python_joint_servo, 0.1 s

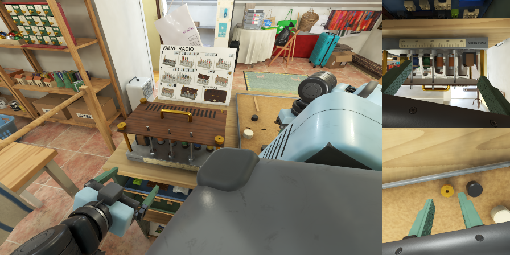R joints -49 39 86 127 84 -101 47, 114 -590 925, 0 0 -100, 89 46 0, 40. L joints 107 15 -98 117 -156 40 -130, 411 -170 954, 33 -83 -45, 94 26 20, 110. Torso joints 408. Base. Head -55 40. Camera 161 -70 1324, 44 -63 -64, -82 -57 0
right.servo_j([-0.851, 0.674, 1.501, 2.210, 1.462, -1.766, 0.828])
right.gripper.move(0.040)
left.servo_j([1.868, 0.253, -1.711, 2.043, -2.722, 0.701, -2.268])
left.gripper.move(0.110)
torso.move(0.408)
base.move(0.000, 0.000, 0.000)
head.move(-0.960, 0.697)

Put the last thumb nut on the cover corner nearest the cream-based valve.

right.servo_j([-0.848, 0.669, 1.481, 2.211, 1.447, -1.752, 0.825])
head.move(-0.958, 0.697)
